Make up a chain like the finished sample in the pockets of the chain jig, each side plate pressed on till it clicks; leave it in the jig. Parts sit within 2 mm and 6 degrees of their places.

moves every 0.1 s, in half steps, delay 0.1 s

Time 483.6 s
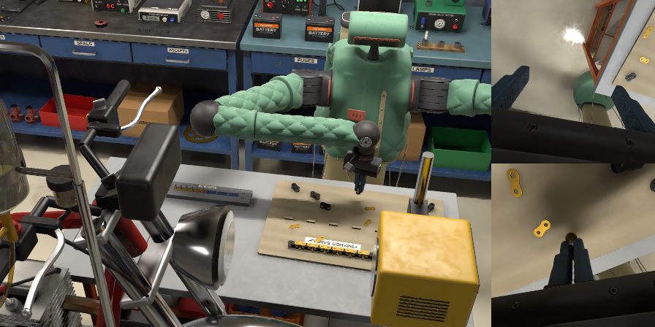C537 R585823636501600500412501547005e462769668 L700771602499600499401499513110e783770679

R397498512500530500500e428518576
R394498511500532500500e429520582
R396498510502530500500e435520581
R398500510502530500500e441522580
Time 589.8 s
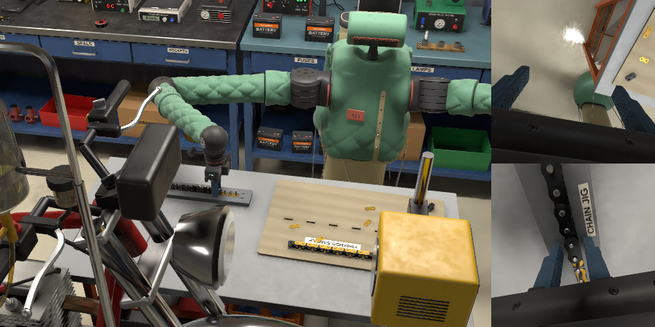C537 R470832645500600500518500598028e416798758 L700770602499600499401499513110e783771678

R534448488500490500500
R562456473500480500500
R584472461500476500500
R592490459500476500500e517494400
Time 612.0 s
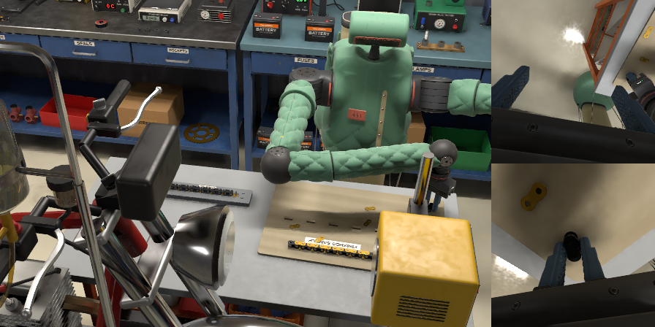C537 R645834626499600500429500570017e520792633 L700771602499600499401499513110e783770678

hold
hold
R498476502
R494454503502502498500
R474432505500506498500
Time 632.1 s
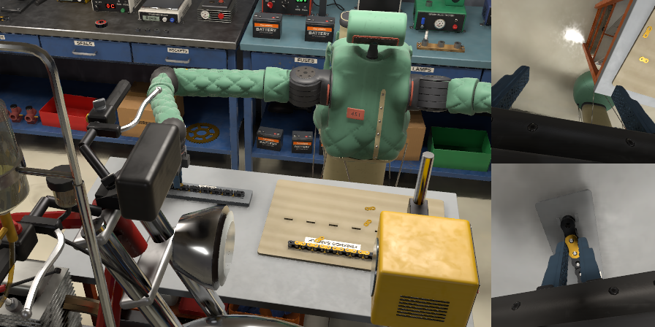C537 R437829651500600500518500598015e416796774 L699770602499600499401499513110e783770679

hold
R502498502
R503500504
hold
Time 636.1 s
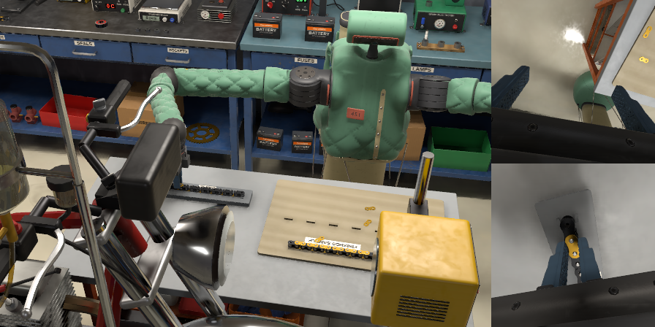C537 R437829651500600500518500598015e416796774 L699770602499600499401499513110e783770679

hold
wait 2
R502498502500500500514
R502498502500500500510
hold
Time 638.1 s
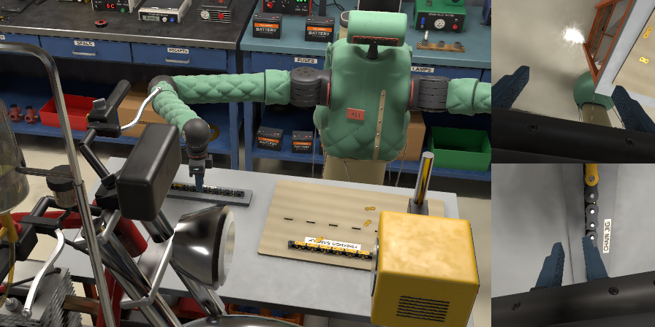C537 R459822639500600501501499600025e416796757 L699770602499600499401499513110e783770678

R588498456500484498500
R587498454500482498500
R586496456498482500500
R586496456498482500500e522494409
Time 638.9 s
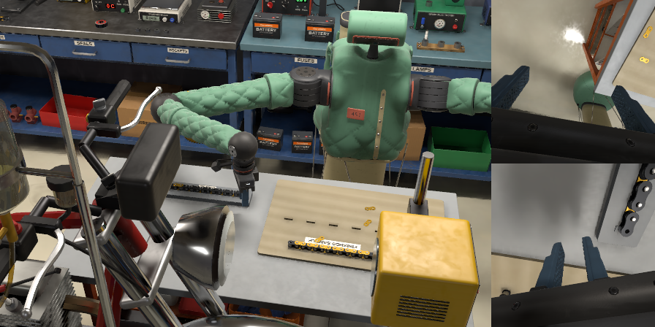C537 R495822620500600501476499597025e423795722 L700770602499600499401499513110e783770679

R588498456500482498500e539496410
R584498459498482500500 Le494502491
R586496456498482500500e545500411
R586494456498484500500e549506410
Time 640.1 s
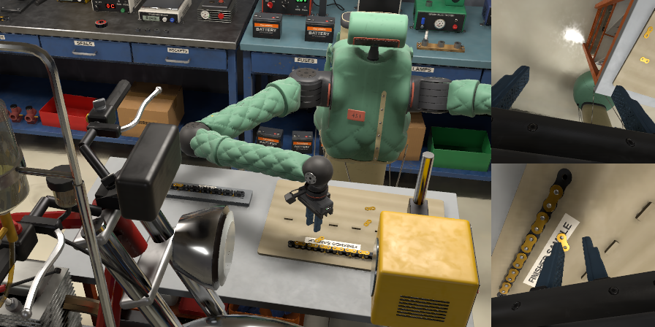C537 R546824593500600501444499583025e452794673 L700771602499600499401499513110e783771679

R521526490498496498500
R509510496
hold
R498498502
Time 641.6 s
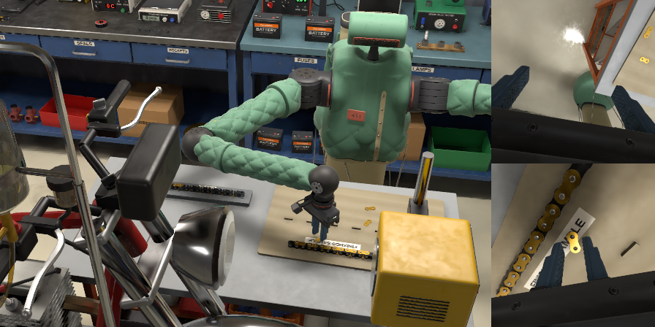C537 R551831590500600500441500581025e455797670 L700771602499600499401499513110e783771679

R501506504
R501506504
R501506504500502500500
R501506504
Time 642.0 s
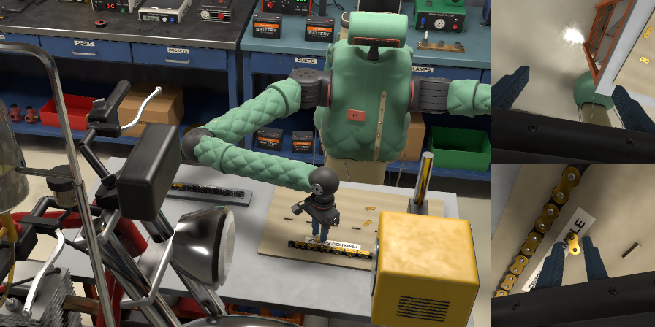C537 R551833590500600500441500581025e455798670 L700771602499600499401499513110e783771679

R499506504
R498504502
R498502502
R498500502
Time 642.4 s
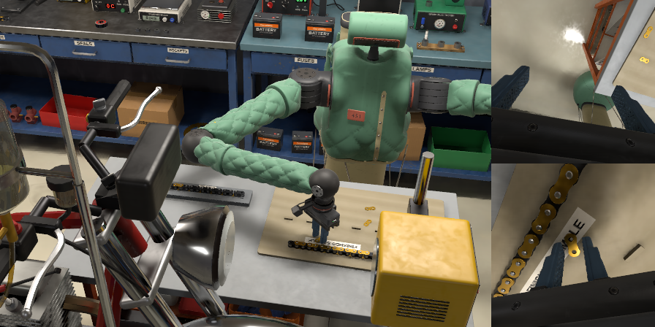C537 R551834591500600500442500581025e455799670 L700771602499600499401499513110e783771679

R498500502
R498500502
R498500502
R498500502
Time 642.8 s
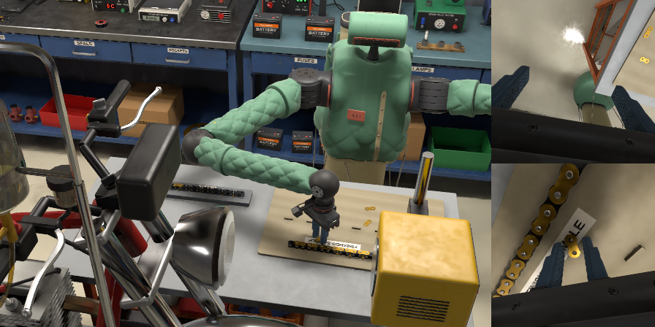C537 R551835591500600500442500581025e455799670 L700771602499600499401499513110e783771679

hold
R498502502
R498498502
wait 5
R498498502500500500475
hold
hold
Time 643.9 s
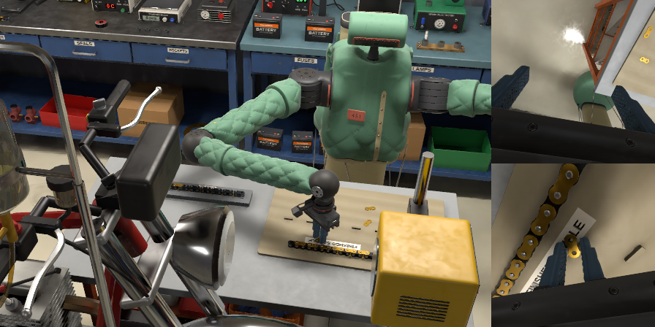C537 R551835591500600501442500581015e455799670 L700771602499600499401499513110e783771679

hold
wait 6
R498480502
R495458505
R478434514500504500500
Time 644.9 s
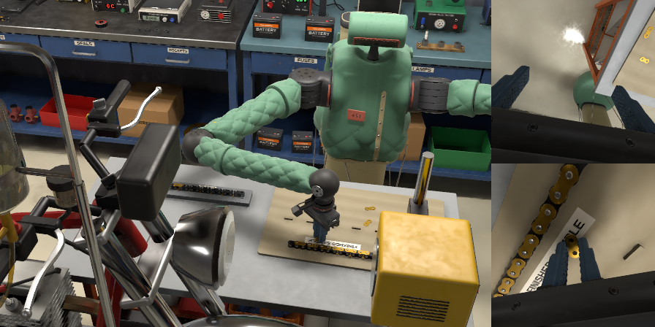C537 R551833591500600501442500581015e455799670 L700771602499600499401499513110e783771679

R456430526500510500500
R431450537500516498500
R417480545500518500500
R411498548502520500500
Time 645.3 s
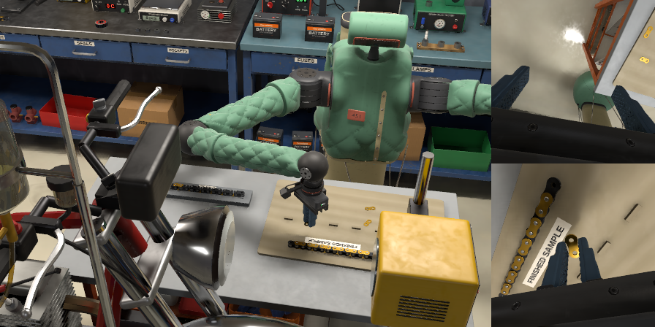C537 R541822596501600500449500586015e449794676 L700771602499600499401499513110e783771679

R413498548502518500500
R411498550500520500500e448502574
R413498550500520500500 Le494500491
R414496552500520500500e456502575
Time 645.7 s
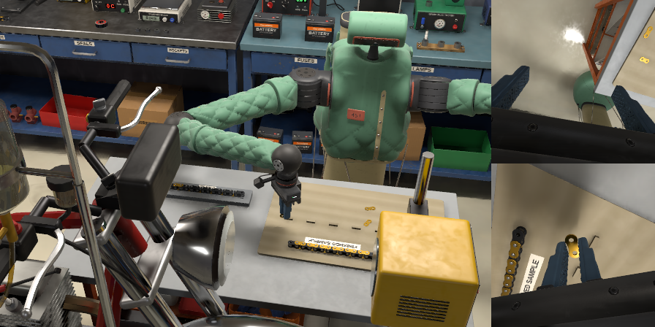C537 R525822605501600500459500591015e437795692 L700771602499600500401499513110e783770679

R416500552502518500500e460506574
R415494550500518500500e463502576
R415500550500518500500e467508575
R413498550500518502500e469504577
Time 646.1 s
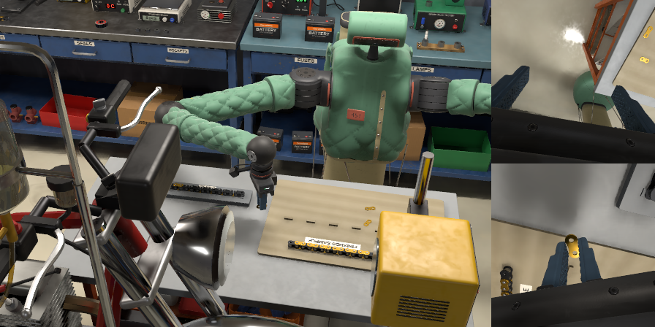C537 R505822616501600500474500597015e428796709 L700770602499600499401499513110e783770679

R413498550500520502500
R413496550500520500500
R414498552500518500500
R414498552500518500500
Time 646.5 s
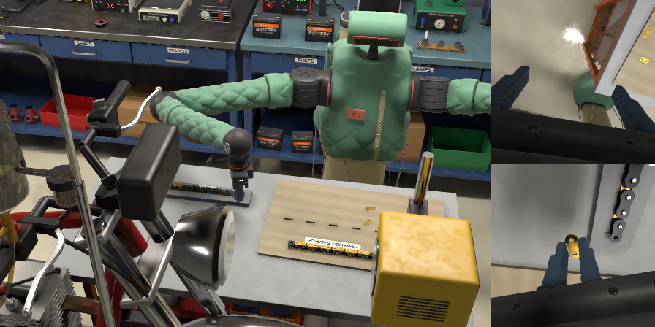C537 R487822626501600500488500599015e421796728 L700770602499600499401499513110e783770679

R414498552502518500500
R412498552502520500500
R414498552500520502500
R416496552500520502500
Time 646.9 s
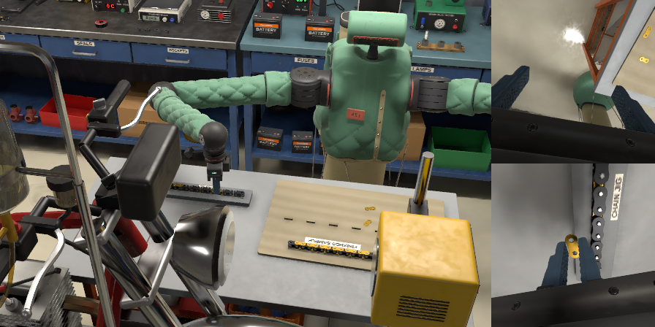C537 R469822637501600501502499600015e417797746 L700770602499600499401499513110e783770679

R417498549500518500500
R425508544500516500500
R436518538500514500500
R454520528500510502500
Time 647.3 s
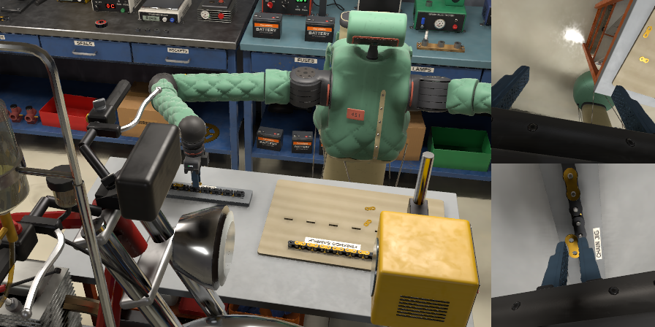C537 R454823645501600500513499599015e416797762 L700770602499600499401499513110e783770679

R471516517
R488508510
hold
R502496502
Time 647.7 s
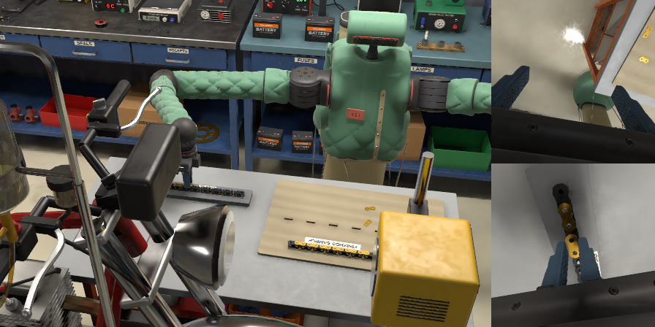C537 R446827649501600501517499599015e416797769 L699770602499600499401499513110e783770678

hold
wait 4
R506496501500502500500
hold
hold
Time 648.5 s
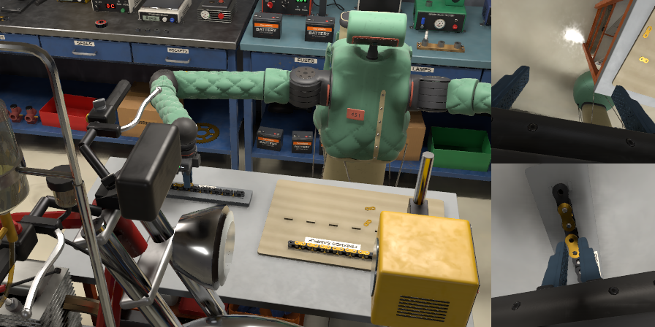C537 R446827649500600501517499599015e416797769 L699770602499600499401499513110e783770678

R502496502
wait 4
R503498504
hold
R502498502
hold
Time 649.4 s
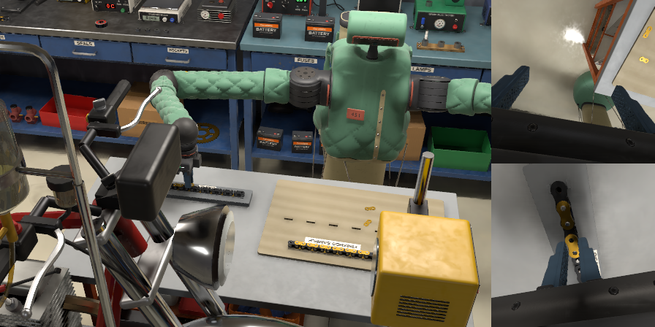C537 R447827649501600501518499598015e416797769 L699770602499600499401499513110e783770678

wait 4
R500498502
hold
R500500502
hold
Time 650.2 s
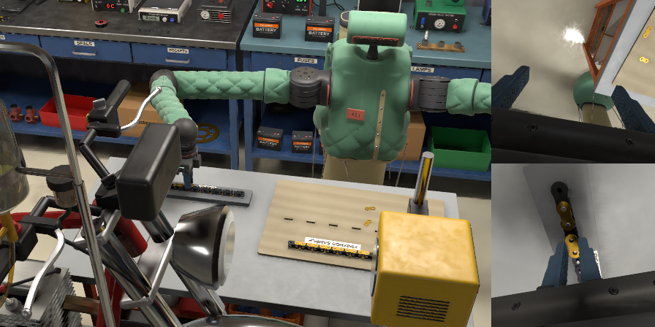C537 R447828649501600501518499598015e416797769 L699770602499600499401499513110e783770678

hold
R502498502
R502500502
hold
R502500502
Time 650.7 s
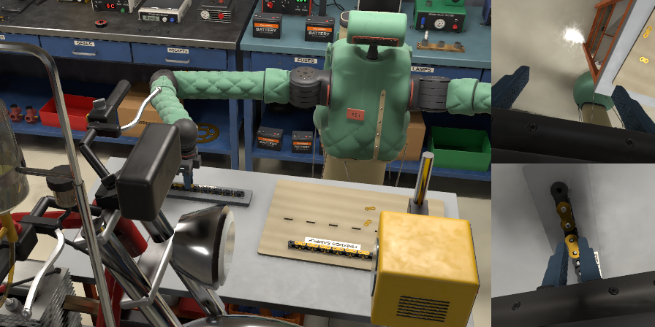C537 R447828649501600501518499598015e416797769 L699770602499600499401499513110e783770678

hold
R500500502
R500500502
hold
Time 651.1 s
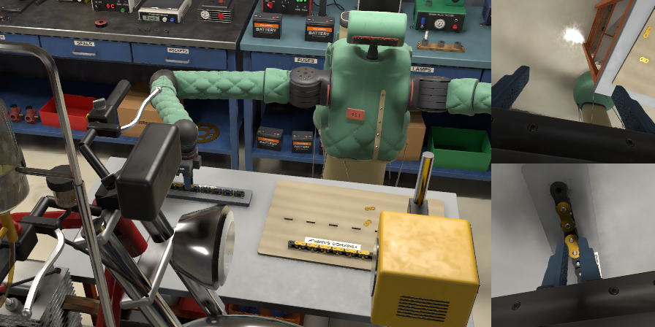C537 R447829649501600501518499598015e416797769 L699770602499600499401499513110e783770678

R503500504
hold
hold
hold
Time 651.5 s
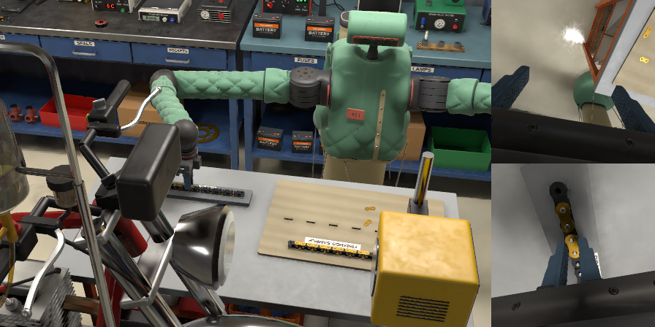C537 R447829649500600501518499598015e416797770 L699770602499600499401499513110e783770678

R500500502
R500502502
R500504502
hold
R502506502
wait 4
R500502502
R500500502
R500498502
R500496502
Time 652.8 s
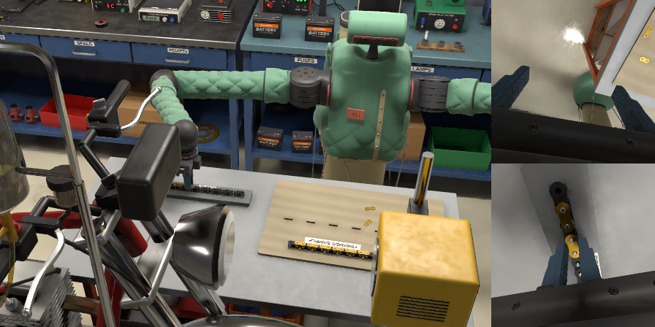C537 R447829649501600501518499598015e416797770 L700770602499600499401499513110e783770678

hold
R502494502
hold
hold
hold
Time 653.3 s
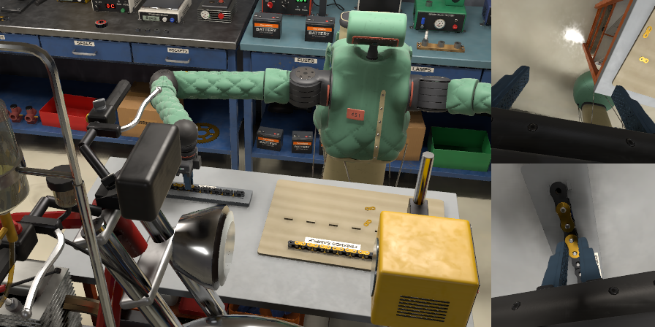C537 R447829649501600501518499598015e416797770 L699770602499600499401499513110e783770678

hold
hold
hold
R502498502
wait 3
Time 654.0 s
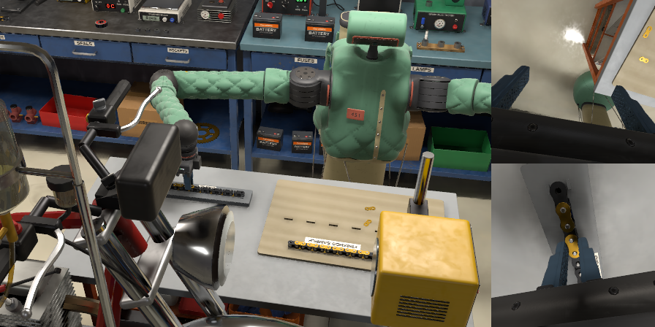C537 R447829649501600501518499598015e416797770 L699770602499600499401499513110e783770678

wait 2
R500498502500500500514
R500498502500500500510
hold
R502496502
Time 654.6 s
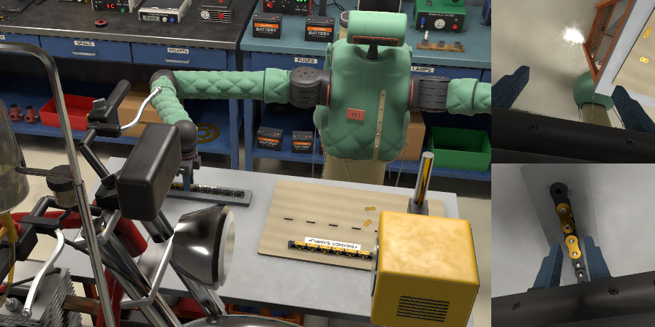C537 R446829649501600501518499598025e416797770 L699770602499600499401499513110e783770678

hold
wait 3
R502476502498500500500
R508460501498498500500
R541460491498490500500
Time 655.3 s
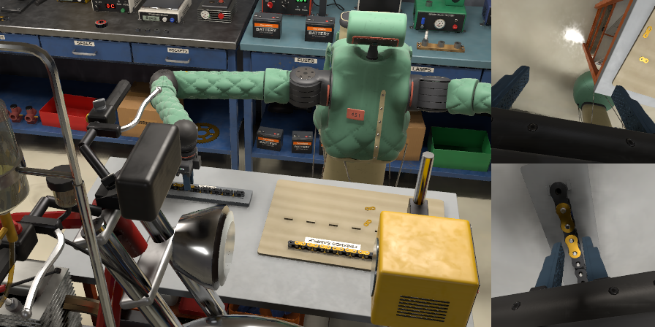C537 R446828649501600500518499598025e416797770 L699770602499600499401499513110e783770678

R576474480500480500500
R593486475500478500500
R597494475500478500500e503498426 Le495502493
R593498475500480500500e505496426
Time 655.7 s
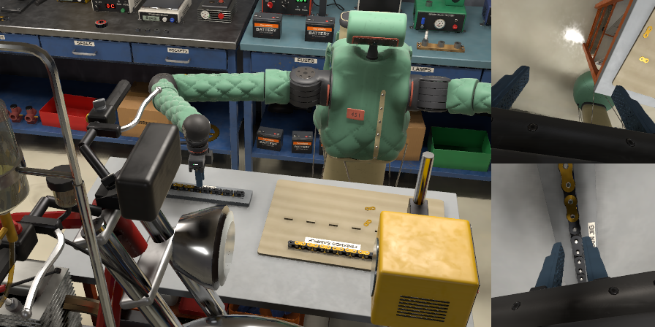C537 R457823646501600500509500600025e416797761 L700770602499600499401499513110e783770678

R595496475500480500500e506496422
R597498477500480500500
R595496477500480500500
R595496475500480500500
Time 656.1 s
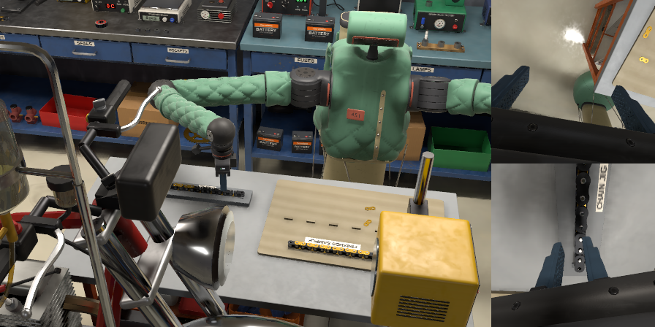C537 R479823640500600500492500600025e417796747 L699770602499600499401499513110e783770678

R595496475500480498500
R595496477500480498500e523496411
R595496477500480500500e524496408
R595496475500482500500e530496405
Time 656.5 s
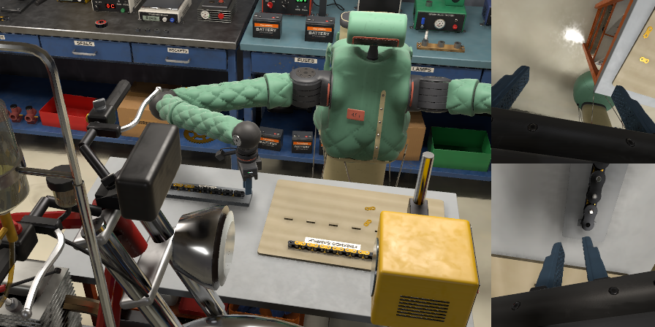C537 R498822635500600500478500598025e420796730 L700770602499600499401499513110e783770679

R593498475500482500500e532498407
R591500476500480500500e534502409
R593498475500480498500e540498407
R593498477500480498500
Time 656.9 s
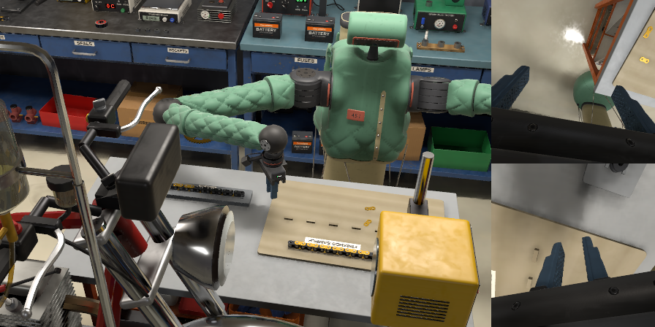C537 R518822629500600501464499593025e427795712 L700770602499600499401499513110e783770679

R595496475498480500500
R591494474498482500500
R591496476500482498500
R591498476500480498500e556498417
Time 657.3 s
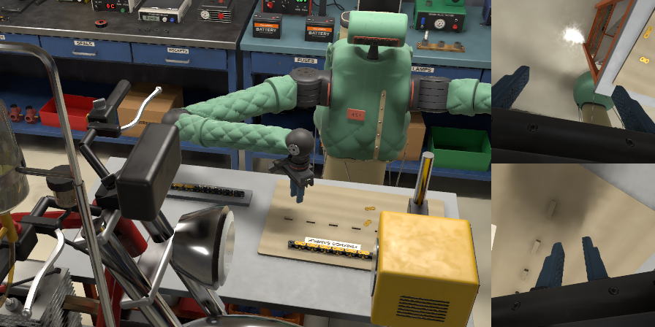C537 R538822624500600500452500588025e436795693 L700771602499600499401499513110e783770679

R589498476500480500500e561496418
R591498478500480500500e568496417
R591498478500480500500e566502423
R591498478498480498500e570500427
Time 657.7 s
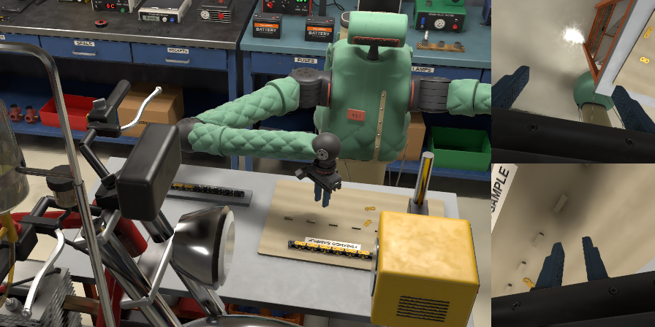C537 R557822619500600501440499580025e449793677 L700771602499600499401499513110e783771679

R591498478498480498500
R591496478500480500500
R590500478500482500500
R576520480500484498500
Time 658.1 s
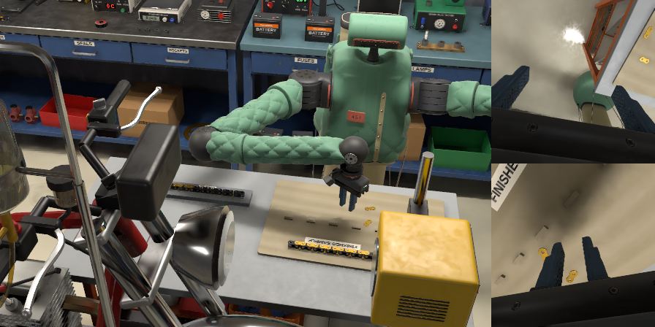C537 R577822613500600501429499570025e463792662 L700771602499600499401499513110e783771678

R560538485498488498500
R539536491498492498500
R526526495500494500500
R510512498500496500500
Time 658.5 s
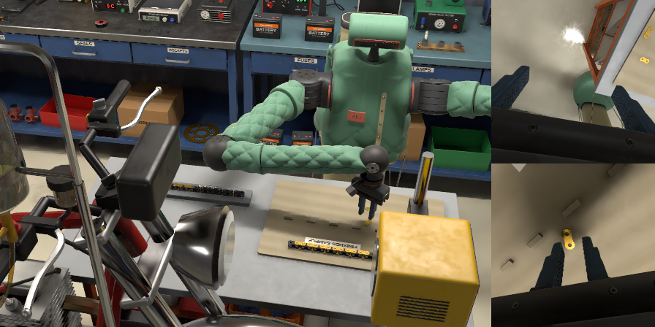C537 R590829610500600500422500563025e474795654 L700771602499600499401499513110e782771678

hold
hold
hold
hold
hold
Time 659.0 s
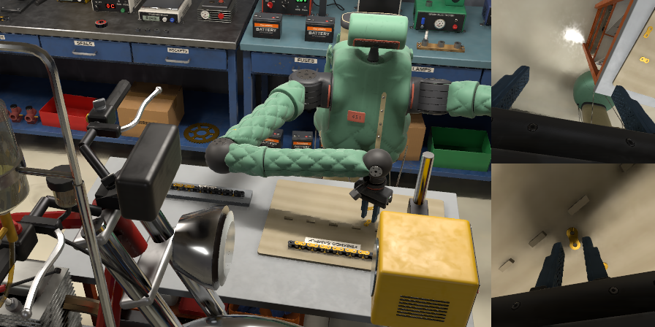C537 R592830609500600500421500562025e475796653 L700771602499600499401499513110e783771678

R496498503
R494498503
hold
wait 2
Le495496497
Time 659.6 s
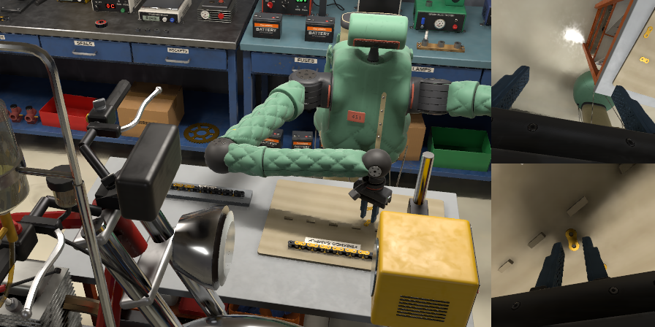C537 R591831609500600500421500562025e475796653 L700771602499600499401499513110e783771678

R498502502
R498504502500502500500
R498506502
R500508500500502500500
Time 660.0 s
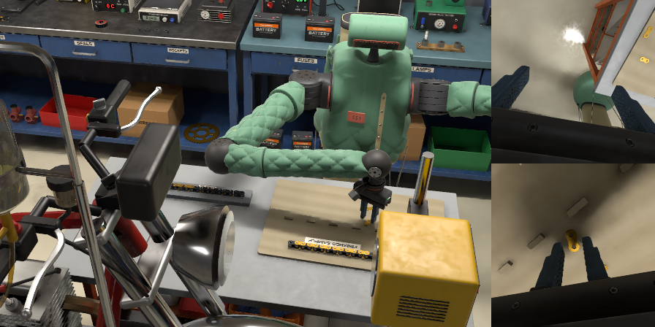C537 R591831609500600500422500562025e475797653 L700770602499600499401499513110e782770679

R498508500
R498506502
R498506502
R498506502
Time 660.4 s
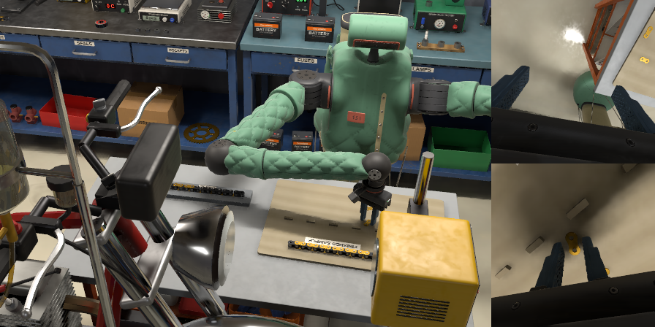C537 R591834609500600500422499563025e475798653 L700771602499600499401499513110e782770679

R498504502
hold
R498500502
hold
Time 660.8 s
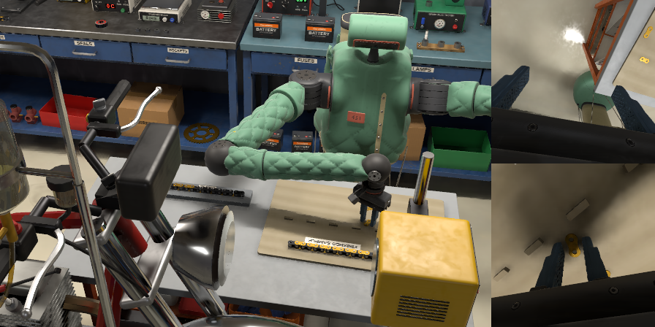C537 R591835609500600500422500563025e475799653 L700771602499600499401499513110e782770679

R498500502
R500500502
hold
R498500502
R498498502
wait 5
R498498502500502500475
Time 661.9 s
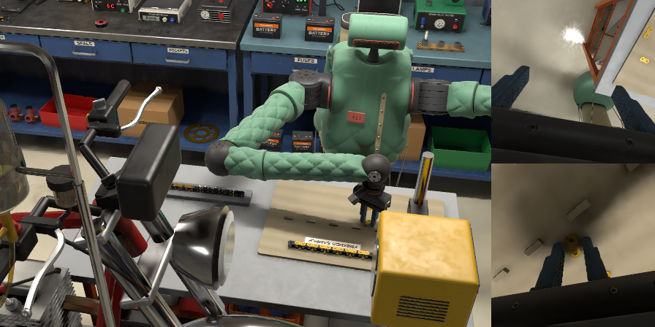C537 R591835609500600500422500563025e475799653 L700771602499600499401499513110e782770679

hold
hold
hold
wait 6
R498478502e506490497 Le499492494
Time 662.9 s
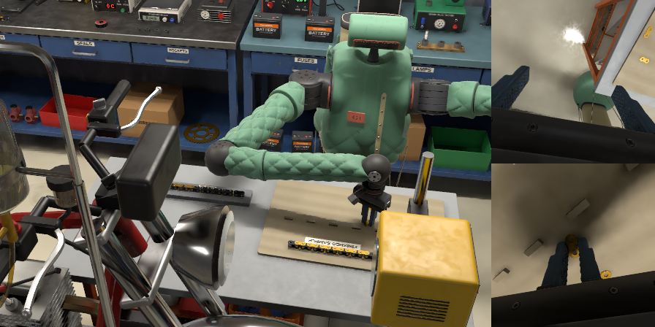C537 R592835609500600500423500564015e475799653 L700771602499600499401499513110e782770679

R494456503e504480497
R475434508500506498500e491470508
R452434517500514500500e466452526
R427450521500518500500e443442547
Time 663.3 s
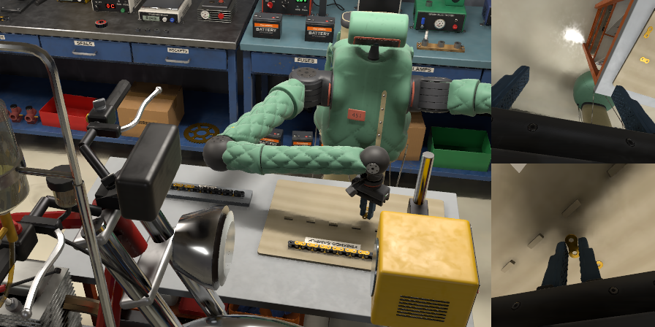C537 R588826610500600500425500566015e473795654 L700771602499600499401499513110e783769679

R412478528500520500500e431468559
R404498529500522500500e428500564
R402500530500522500500e430510565
R406498529500520500500e436510564
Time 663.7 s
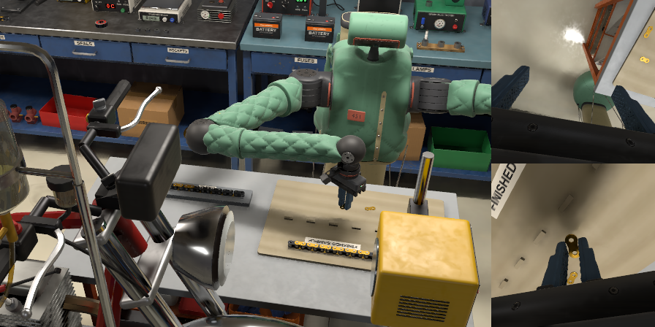C537 R570822615500600500435500576015e459787667 L700771602499600499401499513110e783770679

R408498529500520500500e439510566
R406498529502520500500
R404496531502522500500
R402496532500522500500
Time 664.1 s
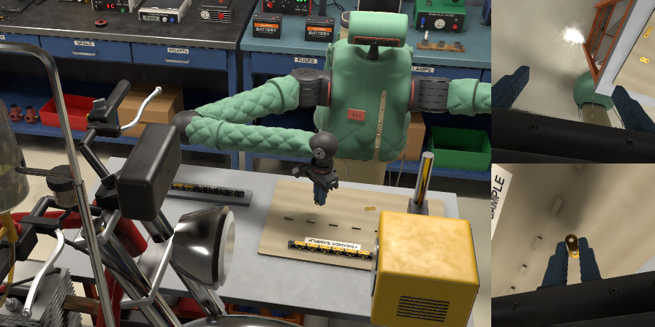C537 R551822621501600501447500585015e445788682 L700771602499600499401499513110e783769679

R404496531500520500500
R404498529500520502500e451506580
R402498530500522502500
R406498529500522500500
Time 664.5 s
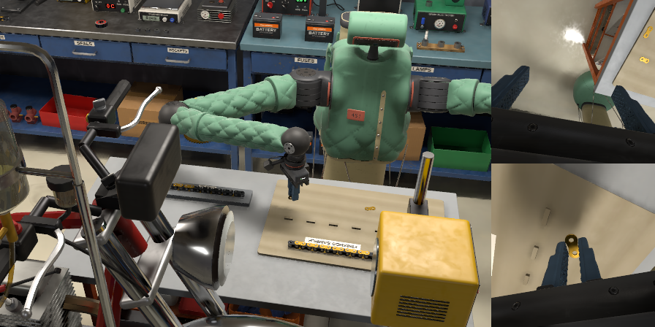C537 R531822626501600500461500592015e433790700 L700771602499600499401499513110e783769679

R404498529500522500500
R404498529500520500500
R406498529500520502500
R406498529500522500500e475504578
